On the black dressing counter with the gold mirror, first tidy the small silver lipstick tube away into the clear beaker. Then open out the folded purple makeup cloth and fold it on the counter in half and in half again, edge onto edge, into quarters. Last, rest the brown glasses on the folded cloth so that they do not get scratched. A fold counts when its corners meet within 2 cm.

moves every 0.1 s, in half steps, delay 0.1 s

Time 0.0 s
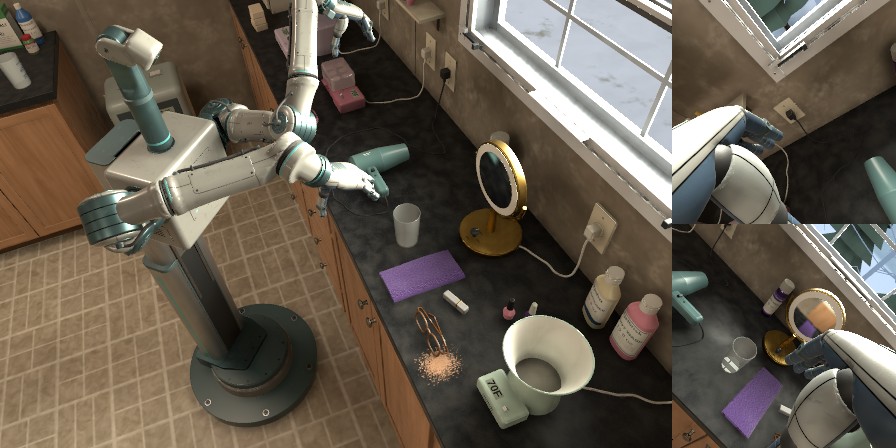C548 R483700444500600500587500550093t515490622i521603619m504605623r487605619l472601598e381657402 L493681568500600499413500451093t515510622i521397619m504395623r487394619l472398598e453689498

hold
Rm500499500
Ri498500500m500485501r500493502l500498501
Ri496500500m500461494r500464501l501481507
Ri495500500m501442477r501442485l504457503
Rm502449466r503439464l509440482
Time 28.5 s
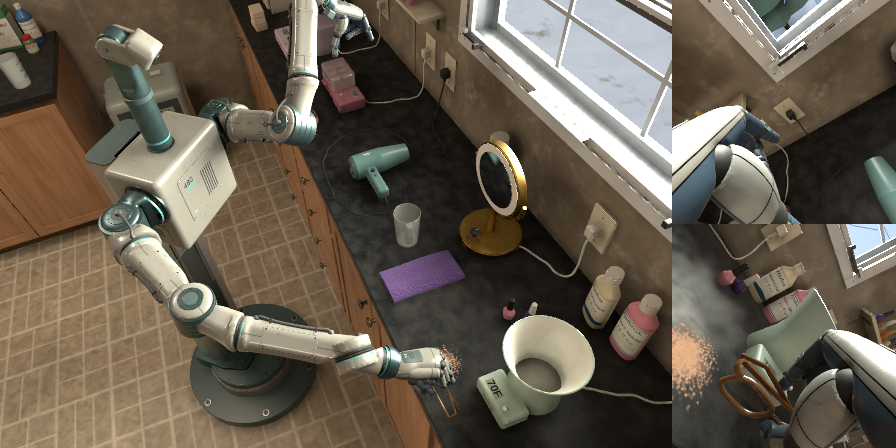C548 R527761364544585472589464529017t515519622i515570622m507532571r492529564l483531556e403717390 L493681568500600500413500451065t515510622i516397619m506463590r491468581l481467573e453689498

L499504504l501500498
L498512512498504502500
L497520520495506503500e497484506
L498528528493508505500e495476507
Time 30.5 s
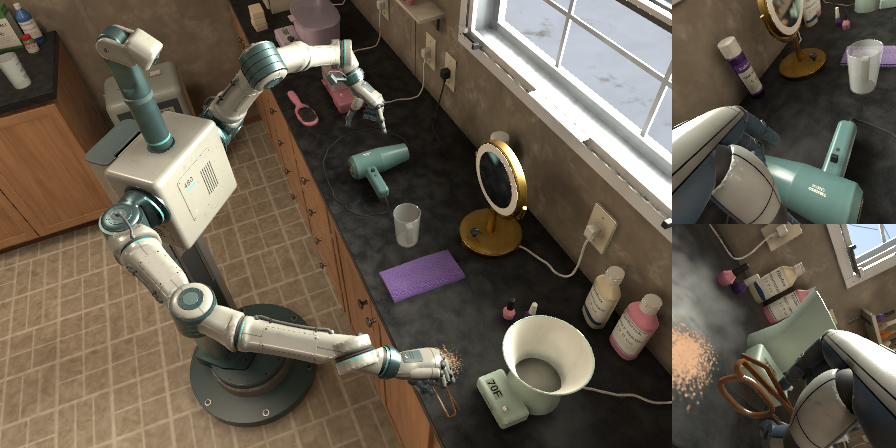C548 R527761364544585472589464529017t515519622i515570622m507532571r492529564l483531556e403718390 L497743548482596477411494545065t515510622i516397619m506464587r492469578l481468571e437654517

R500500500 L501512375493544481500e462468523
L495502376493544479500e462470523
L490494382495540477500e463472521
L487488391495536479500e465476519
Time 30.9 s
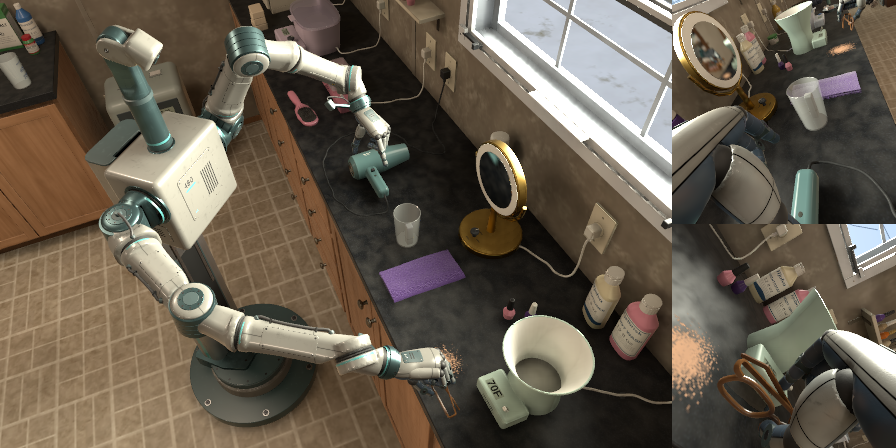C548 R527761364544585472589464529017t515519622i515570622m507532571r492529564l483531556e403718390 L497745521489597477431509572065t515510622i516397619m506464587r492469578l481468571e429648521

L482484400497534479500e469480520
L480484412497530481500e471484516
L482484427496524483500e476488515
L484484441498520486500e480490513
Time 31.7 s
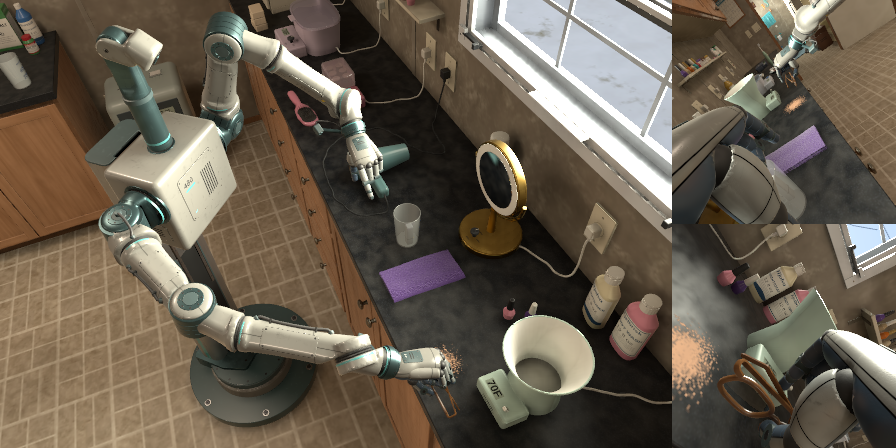C548 R527761364544585472589464529017t515519622i515570622m507532571r492529564l483531556e403717390 L491740491502597477463523590065t515510622i516397619m506464587r492469578l481468571e420643526

hold
hold
L500502498
L505508491502500498500
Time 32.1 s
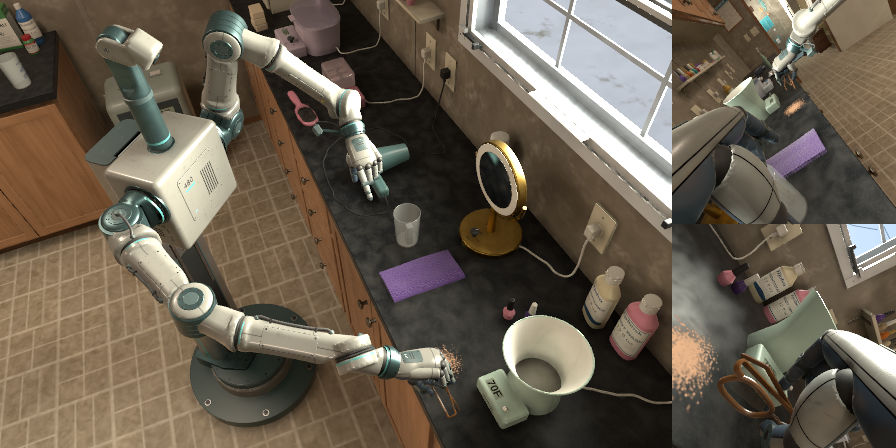C548 R527761364544585472589464529017t515519622i515570622m507532571r492529564l483531556e403718390 L491740491503597476464523590065t515510622i516397619m506464587r492469578l481468571e420643526

L515516480505504495500e516506500
L523526465506506489500e529510506
L531536450506508485500e540516506
L535542436508508483500e548522503
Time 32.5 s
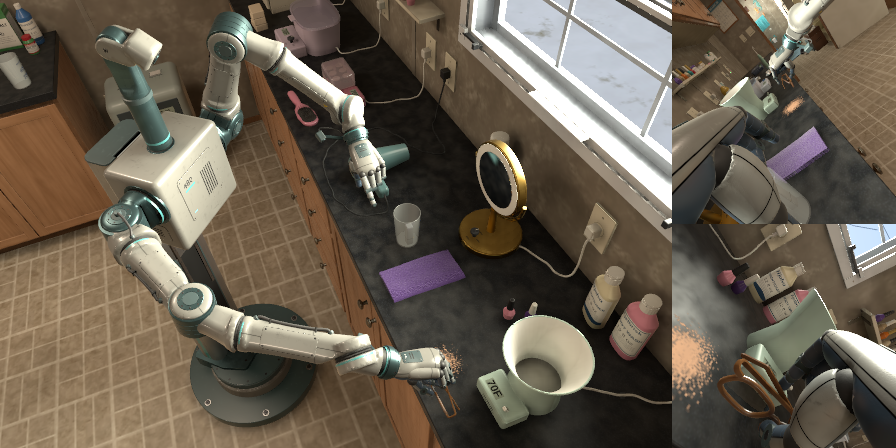C548 R527761364544585472589464529017t515519622i515570622m507532571r492529564l483531556e403718390 L494744485507597479469522592065t515510622i516397619m506464587r492469578l481468571e426645526

L537546422506506483500e554528504
L539546411507504481500e562534507
L539544407507502481500e565540509
L538540404506498483500e567548511
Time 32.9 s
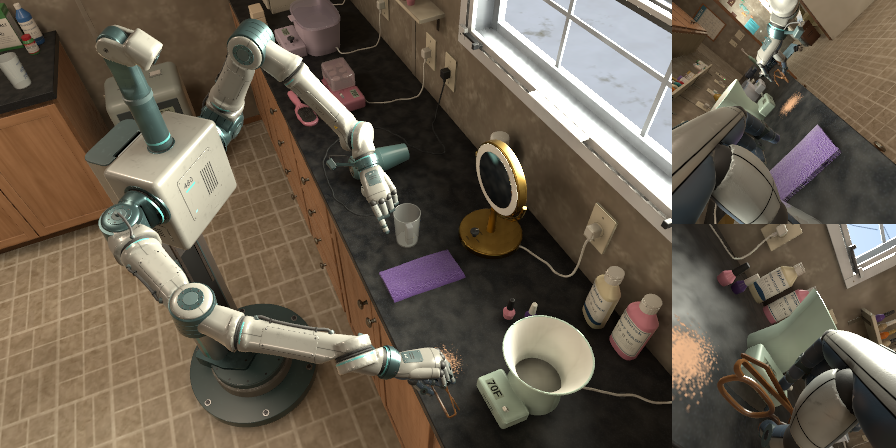C548 R527761364544585472589464529017t515519622i515570622m507532571r492529564l483531556e403717390 L503754468519597484476520595065t515510622i516397619m506464587r492469578l481468571e439653527

L533534410506494487500e566554515
L532526420505490491500e564558519
L530520433506486497500e560560521
L527514449508484503500e552562519
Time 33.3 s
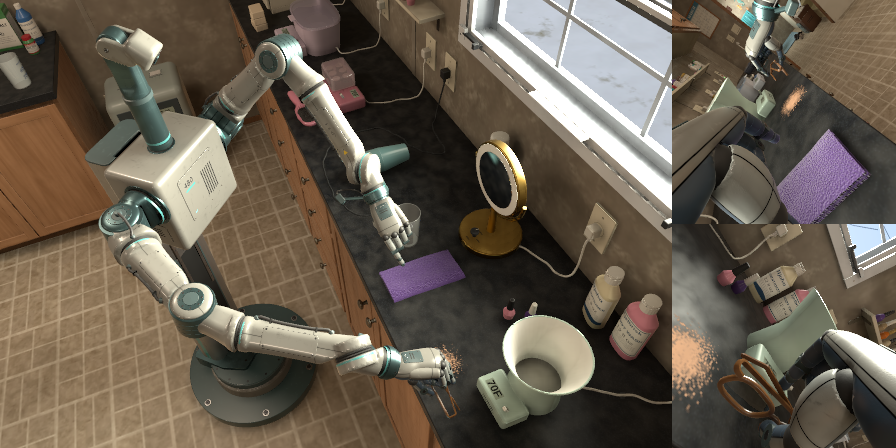C548 R527761364544585472589464529017t515519622i515570622m507532571r492529564l483531556e403718390 L509761449527596490472518594065t515510622i516397619m506464587r492469578l481468571e453665530

L527510465509484509500e544560516
L523508481508486513500e536556515
L519506495508488515500e530550516
L516506504508490515500e524546517
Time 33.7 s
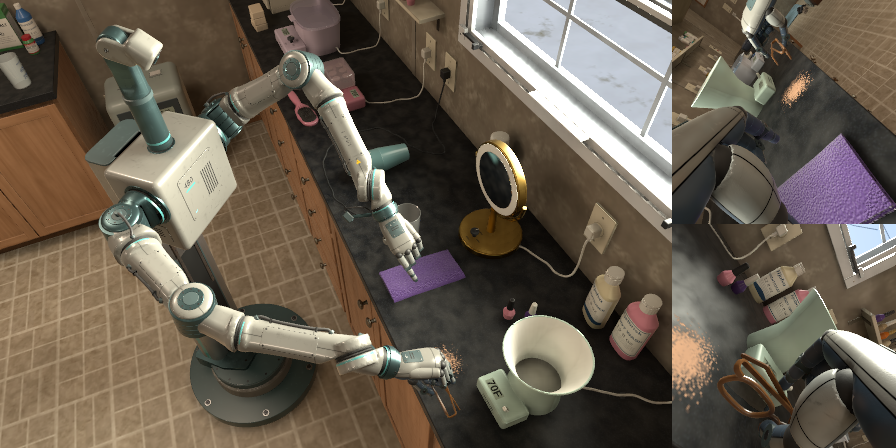C548 R527761364544585472589464529017t515519622i515570622m507532571r492529564l483531556e403718390 L514764443519598499461508592065t515510622i516397619m506464587r492469578l481468571e462678534

L513506510508492515500e520540515
L509504511506494515500e514532514
L507502511502496512500e510524512
L503502508e507516507
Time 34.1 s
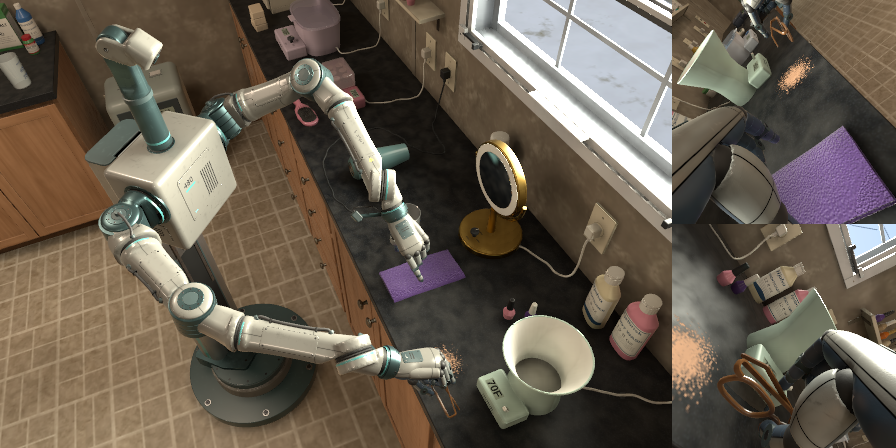C548 R527761364544585472589464529017t515519622i515570622m507532571r492529564l483531556e403718390 L516765445508600505456499590065t515510622i516397619m506464587r492469578l481468571e465685537

L501500504502500502500
hold
hold
hold
